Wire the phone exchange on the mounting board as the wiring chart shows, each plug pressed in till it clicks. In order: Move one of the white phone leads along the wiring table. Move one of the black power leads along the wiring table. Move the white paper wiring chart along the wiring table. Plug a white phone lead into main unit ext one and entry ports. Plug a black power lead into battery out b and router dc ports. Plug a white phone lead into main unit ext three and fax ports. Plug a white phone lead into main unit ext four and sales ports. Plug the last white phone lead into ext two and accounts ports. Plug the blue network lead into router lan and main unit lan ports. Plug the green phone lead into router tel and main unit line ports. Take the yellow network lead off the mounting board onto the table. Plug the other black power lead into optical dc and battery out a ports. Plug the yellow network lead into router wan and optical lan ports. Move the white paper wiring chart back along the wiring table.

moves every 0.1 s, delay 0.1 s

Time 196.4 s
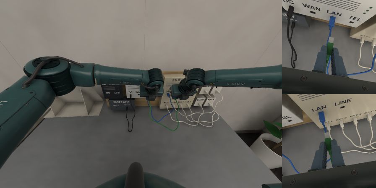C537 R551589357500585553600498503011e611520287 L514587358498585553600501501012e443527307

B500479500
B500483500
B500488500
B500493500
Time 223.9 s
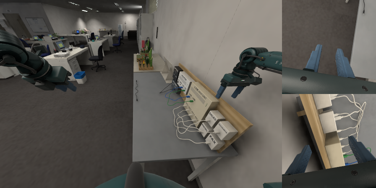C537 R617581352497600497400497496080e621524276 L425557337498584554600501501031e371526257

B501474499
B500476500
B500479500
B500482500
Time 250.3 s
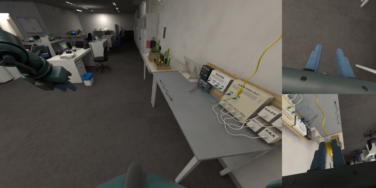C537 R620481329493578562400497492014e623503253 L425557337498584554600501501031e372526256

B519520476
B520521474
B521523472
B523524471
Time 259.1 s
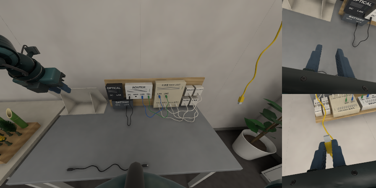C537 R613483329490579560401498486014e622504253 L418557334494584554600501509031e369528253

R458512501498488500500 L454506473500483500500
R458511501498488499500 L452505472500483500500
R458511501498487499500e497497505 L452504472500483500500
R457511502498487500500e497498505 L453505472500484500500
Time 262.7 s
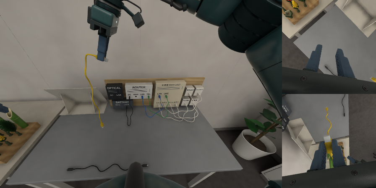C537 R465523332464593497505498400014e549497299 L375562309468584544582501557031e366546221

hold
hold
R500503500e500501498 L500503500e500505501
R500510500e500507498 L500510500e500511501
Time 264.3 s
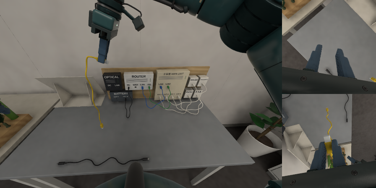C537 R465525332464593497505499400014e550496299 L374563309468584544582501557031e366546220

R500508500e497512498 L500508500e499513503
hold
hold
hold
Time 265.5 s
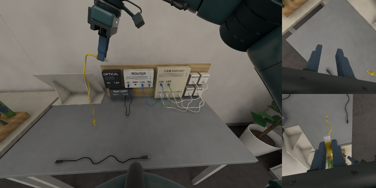C537 R465523333464593497505498400014e549497299 L374562309468584544582501557031e366546221

hold
hold
hold
hold
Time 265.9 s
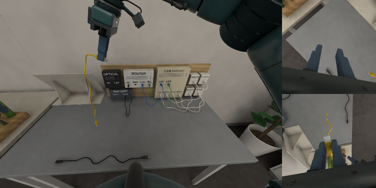C537 R465523333464593497505498400014e549497299 L374562309468584544582501557031e366546221

hold
hold
hold
hold
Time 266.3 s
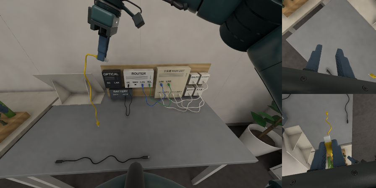C537 R465523333464593497505498400014e550497299 L374562309468584544582501557031e366546221

hold
hold
hold
hold
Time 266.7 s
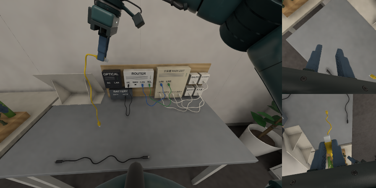C537 R465523333464593497505498400014e549497299 L374562309468584544582501557031e366546221

hold
hold
hold
hold
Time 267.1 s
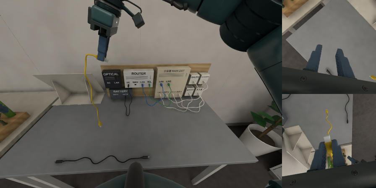C537 R465523333464593497505498400014e549497299 L374562309468584544582501557031e366546221

hold
hold
hold
hold
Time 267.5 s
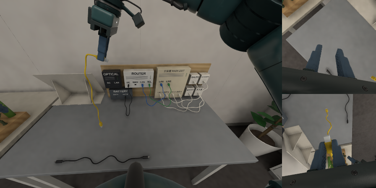C537 R465523333464593497505498400014e549497299 L374562309468584544582501557031e366546221

hold
hold
hold
hold
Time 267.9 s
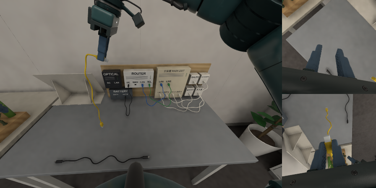C537 R465523333464593497505498400014e549497299 L374562309468584544582501557031e366546221

hold
hold
hold
hold
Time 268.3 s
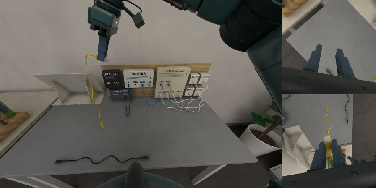C537 R465523333464593497505498400014e550497299 L374562309468584544582501557031e366546221

hold
hold
hold
hold
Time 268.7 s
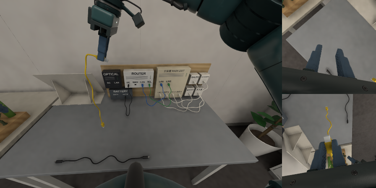C537 R465523333464593497505498400014e550497299 L374562309468584544582501557031e366546221

hold
hold
hold
R502501500
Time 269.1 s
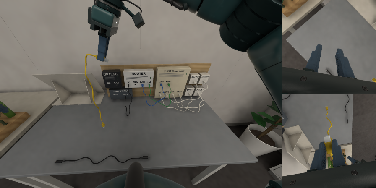C537 R465523333464593497505498400014e550497299 L374562309468584544582501557031e366546221

R510507500
R520514500500500501500
R529519501500500502500
R534522501499500502500
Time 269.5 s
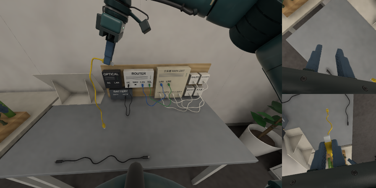C537 R471528332463593497505499400014e556498300 L374562309468584544582501557031e366546221

R535524501
R535525502500500501500
R535524503500500501500
R536524502499500501500
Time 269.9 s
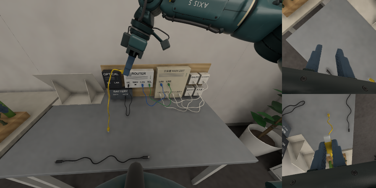C537 R486538333461592497505499400014e574503301 L374562309468584544582501557031e366546221

R536525502500500501500e537514493
R536525501500500501500e535514491
R536525501e532515491
R536525501e530516490
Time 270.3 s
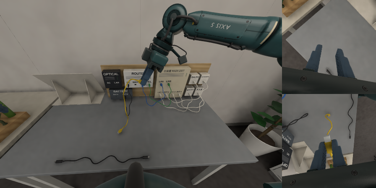C537 R502549334459591497505499400014e590510298 L374562309468584544582501557031e366546221

R536525501e529517489
R536524501e527517488
R535523502e525516487
R536524503e523515486
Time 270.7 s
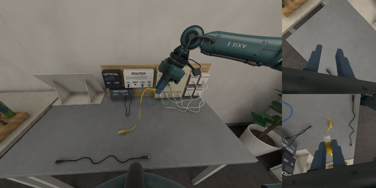C537 R518560334459591497505499400014e603517293 L374562309468584544582501557031e366546221

R535526502500500499500e522515485
R534528500500500498500e519515486
R533529501500500496500e516512487
R533529502500500496500
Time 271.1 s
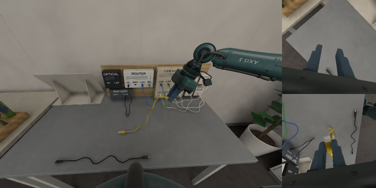C537 R533572334461592497505499400014e613524286 L374562309468584544582501557031e366547221

R531529502500500495500
R531530501500500493500
R531531501500500492500
R531532501501500492500
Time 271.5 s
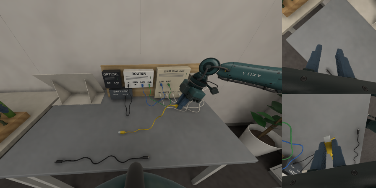C537 R547585335469595497505498400014e618529282 L374562309468584544582501557031e366547221

R531532501501500492500
R530533501501500492500
R528535502500500492500e503507497
R525535502500500492500e500506501
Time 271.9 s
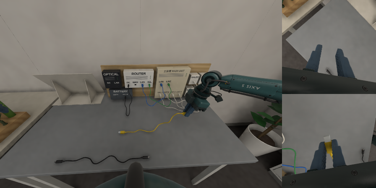C537 R560600335481598497505498400014e621534279 L374562309468584544582501557031e366547221

R524536502501500492500e499506502
R523537501501500492500
R521538501501500492500
R518539501500500492500
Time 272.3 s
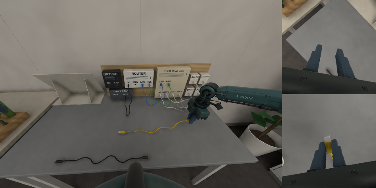C537 R571616336493600498505498400014e621536279 L374562309468584544582501557031e366547221

R517538500500500493500
R517535500501500494500
R514528501
R510519501
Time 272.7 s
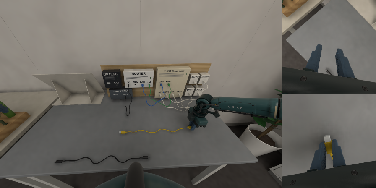C537 R578633336502600498505498400014e619542282 L374562309468584544582501557031e366546221

R506509501500500499500
hold
R500501500
hold
R500501500500500500516
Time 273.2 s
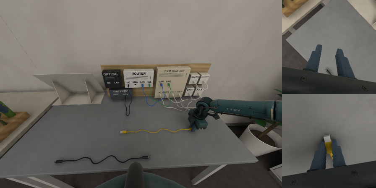C537 R580636336503600498505498400014e619544282 L374562309468584544582501557031e366546221

hold
hold
hold
R499498500 L501501500500499500500
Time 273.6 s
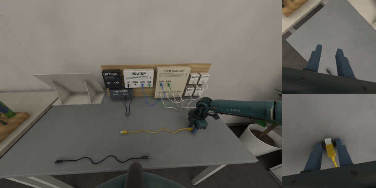C537 R580636336503600498505498400030e618544282 L374562309468584544582501557031e366546221

R498488499 L504506498500496500500
R495477497500501499500 L507513497500494500500
R483474492500501497500e499486501 L511520495500491500500
R469478486500500495500 L515524494500488500500
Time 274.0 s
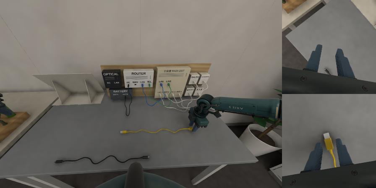C537 R579630335504600498504498400030e619542281 L376566308465584542578501563031e365546221

R459486482500499493500 L517528494500486500500
R454493480500500492500 L517529493500485500500
R453497479500500491500 L518529493500485500500
R453498478500500491500e464497532 L520531493500485500500
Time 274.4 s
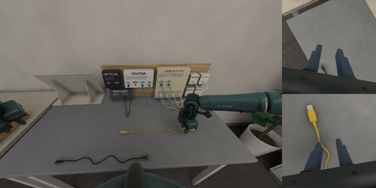C537 R560625327515599499504498400030e613538288 L383578305457584533563501578031e365544224

R453498478500500492500e458498532 L521531493500486500500
R452498478501500492500e453499531 L520531493500486499500
R452498477501500492500 L520530494500485499500
R452498477500500492500 L521530494500485500500
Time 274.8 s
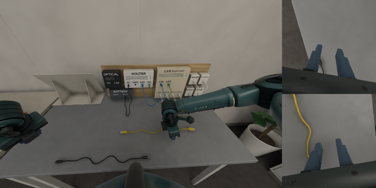C537 R539624318528596500504499400030e596538302 L392592302451584523544501590031e365541234

R453496478500500492500 L521530494500485500500
R453496478500500492500 L520530494500485499500
R453496479500500492500 L519530493500485499500
R454497480500500492500 L519530492500485500500e512503536
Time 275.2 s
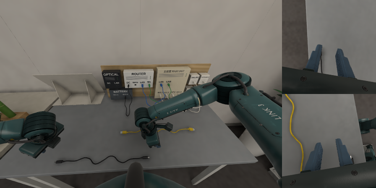C537 R519623308540592500504498400030e571540312 L401605300447584511523501597031e367540251

R455498480500500493500 L518527493500487500500e512504533
R458500481500500493500 L516523494500489499500e512505526
R465500484500500494500 L513519496500490499500e509507519
R474499488500500496500 L511514497500492500500
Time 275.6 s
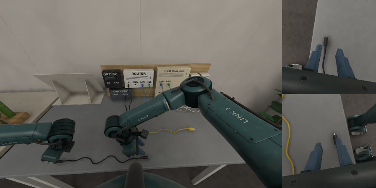C537 R500622300550586500503498400030e545544312 L408616296445584501504501600031e373541266

R486499494 L506507498
L502502500
R500500500501500500500 L500500500500500499500
hold
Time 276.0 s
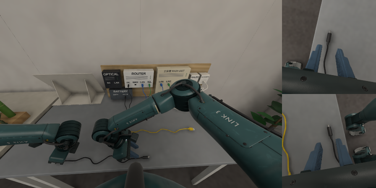C537 R495622298553585500503498400030e536545310 L410619296445584498499501600031e375543270

R500500500500500500500
R501502500 L500501500
R504508500 L495507500
R509514499500499500500 L490515500
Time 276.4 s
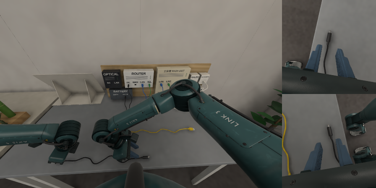C537 R495622298553585500503498400030e536545310 L409619296446584498499501600031e375543270

R512519499 L487520500500499500500
R514522499 L486523499
R513521499 L487521500
R511518500 L488518500
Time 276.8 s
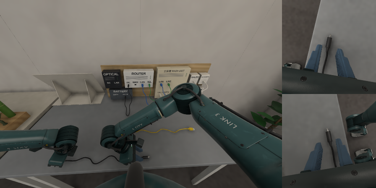C537 R500631297553585501504498400030e539549310 L404628296446584497497502600031e374546267

R508514501 L491514500
R506510501 L494509499
R503505500 L497504500
hold
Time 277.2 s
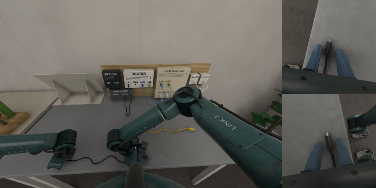C537 R504636297553585500504498400029e541552310 L400634296446584497498502600031e373548266

hold
hold
R500501500500500500471 L500500500500500500469
hold
hold
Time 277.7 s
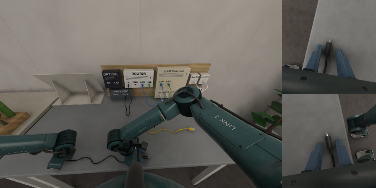C537 R504636297553585500504498400023e541552311 L400634296446584497498501600026e373548266

hold
hold
hold
R500494501500499500500 L500494500
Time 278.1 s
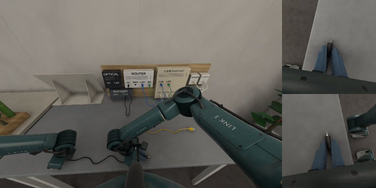C537 R504636297553585500504498400011e541552311 L400634296446584497498502600011e373548266

R500482501 L500482501500501500500
R501470501500496500500 L501468502500504500500
R502463501500490500500e504471503 L501458502500509500500
R503464503500486499500 L504460505500513500500
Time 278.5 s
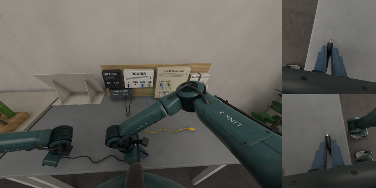C537 R504627298552585503509498400011e542548311 L400624296446584500502501600011e372545263

R503468506500484499500 L510469511500517501500
R505474513500482500500e503487499 L519482517500518501500e506491514
R508480520500482500500e515479501 L528492523500518500500
R509485524500482500500 L533498527500519500500
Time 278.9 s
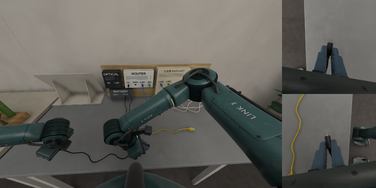C537 R506614301550585517534498406011e545537312 L407612302447584514527501596011e371540261

R509487526500482500500 L534500529500519500500
R508488527500482500500 L534501529500518500500
R508487528500482500500 L535500529500519499500
R508487528500482500500 L535500528500519499500
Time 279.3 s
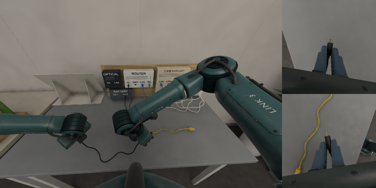C537 R510608313544585530558498419011e553528312 L422612314453584528553502585011e379539276

R508487527500482500500 L536499528500518500500
R507487527500482500500 L537500527500518500500
R506487528500482500500 L537500527500519499500e522494521
R505487528500482500500 L537499527501519499500
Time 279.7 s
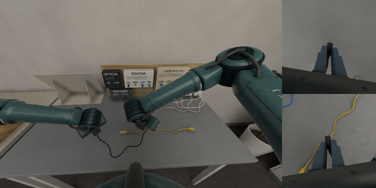C537 R513602324534585540578498438011e563523310 L439612326462584539574502567011e389539287

R506487528501482500500 L537499527501519500500
R506487527501482500500 L538500527500519500500
R506487526500482500500 L539499528500518500500
R506488527500482500500 L539499528500518499500
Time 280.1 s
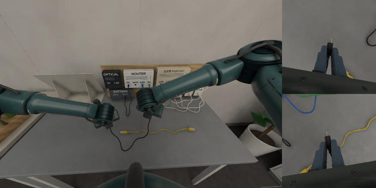C537 R516597336522585548592498462011e573519308 L456612338475584548590502543011e399537295

R506488527500481500500 L539500527500519499500
R505489525500482500500 L539500525500518500500
R504489525500483500500 L537500524501517500500
R503490522500485500500 L532500521501515499500
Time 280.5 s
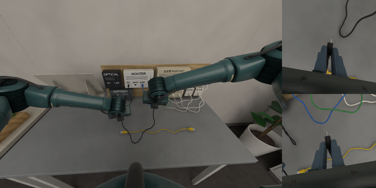C537 R519592348508585552599498488011e584517304 L474612349489584553598502517011e410537301

R503491517500489500500 L525500516500512499500
R502494511501493500500 L516500510500508500500
L507500505
R500500501500499500500
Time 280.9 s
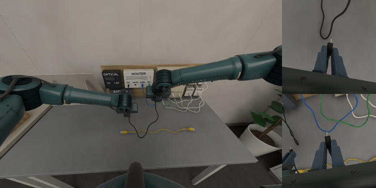C537 R520589354500585553600498503011e589517302 L483612355498584554600502502011e416538304

L500500500
hold
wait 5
B501501500
B505505500
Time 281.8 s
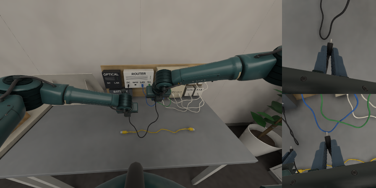C537 R520589354500585553600498503011e589518302 L483612355498584554600502502011e417538304

R500501500 B512512500
B520520501
R499501501 B526526501
B530530501
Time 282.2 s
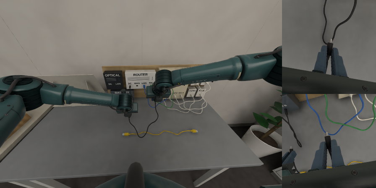C537 R520589354500585553600498503011e589518302 L483612355498584555600502502011e417538305

B532532501
B533533501
B532532500
B530529500
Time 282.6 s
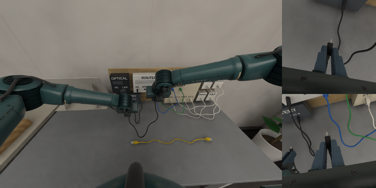C537 R520589354500585553600498503011e589518302 L483612355498584554600502502011e417538304

B526525501
B520520501
B513513500
B506506500
